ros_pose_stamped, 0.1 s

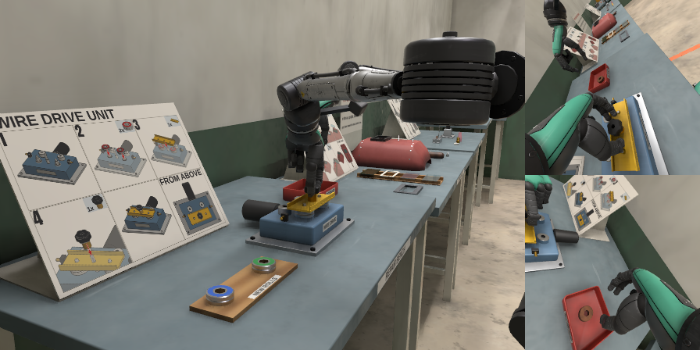R 680 -37 140, 0 0 -100, 67 74 0, 46, tips 15 16 125, 24 78 126, 6 77 126, -10 41 66, -21 39 59. L 523 213 101, -1 1 -100, -42 91 1, 43, tips 15 -18 123, 23 -76 125, 5 -75 125, -10 -41 59, -22 -40 54. Base. Camera 57 1016 319, 58 -79 -20, -80 -59 0
right_pose: {position: {x: 0.6801, y: -0.0369, z: 0.1402}, orientation: {x: 0.359, y: 0.933, z: 0.001, w: 0.001}}
right_gripper: {position: 0.0465}
right_thumb: {thumb_x: 0.0148, thumb_y: 0.0159, thumb_z: 0.1245}
right_index: {index_x: 0.0241, index_y: 0.0775, index_z: 0.1258}
right_middle: {middle_x: 0.0061, middle_y: 0.0772, middle_z: 0.1258}
right_ring: {ring_x: -0.0103, ring_y: 0.0405, ring_z: 0.0663}
right_little: {little_x: -0.0214, little_y: 0.0390, little_z: 0.0594}
left_pose: {position: {x: 0.5232, y: 0.2134, z: 0.1010}, orientation: {x: 0.213, y: -0.977, z: -0.004, w: 0.002}}
left_gripper: {position: 0.0426}
left_thumb: {thumb_x: 0.0153, thumb_y: -0.0178, thumb_z: 0.1234}
left_index: {index_x: 0.0234, index_y: -0.0758, index_z: 0.1250}
left_middle: {middle_x: 0.0053, middle_y: -0.0752, middle_z: 0.1246}
left_ring: {ring_x: -0.0104, ring_y: -0.0415, ring_z: 0.0592}
left_little: {little_x: -0.0219, little_y: -0.0404, little_z: 0.0540}
base: {forward: 0.0000, left: 0.0000, turn_left: 0.000}

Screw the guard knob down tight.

right_pose: {position: {x: 0.6800, y: -0.0370, z: 0.1390}, orientation: {x: 0.359, y: 0.933, z: 0.001, w: 0.001}}
right_gripper: {position: 0.0468}
right_thumb: {thumb_x: 0.0147, thumb_y: 0.0160, thumb_z: 0.1245}
right_index: {index_x: 0.0240, index_y: 0.0779, index_z: 0.1258}
right_ring: {ring_x: -0.0103, ring_y: 0.0405, ring_z: 0.0664}
right_little: {little_x: -0.0210, little_y: 0.0392, little_z: 0.0586}
left_pose: {position: {x: 0.5231, y: 0.2126, z: 0.1008}, orientation: {x: 0.408, y: -0.913, z: -0.001, w: 0.000}}
left_gripper: {position: 0.0450}
left_thumb: {thumb_x: 0.0154, thumb_y: -0.0166, thumb_z: 0.1244}
left_index: {index_x: 0.0233, index_y: -0.0765, index_z: 0.1249}
left_middle: {middle_x: 0.0062, middle_y: -0.0759, middle_z: 0.1250}
left_ring: {ring_x: -0.0104, ring_y: -0.0405, ring_z: 0.0644}
left_little: {little_x: -0.0208, little_y: -0.0396, little_z: 0.0582}
base: {forward: -0.0001, left: 0.0000, turn_left: 0.000}
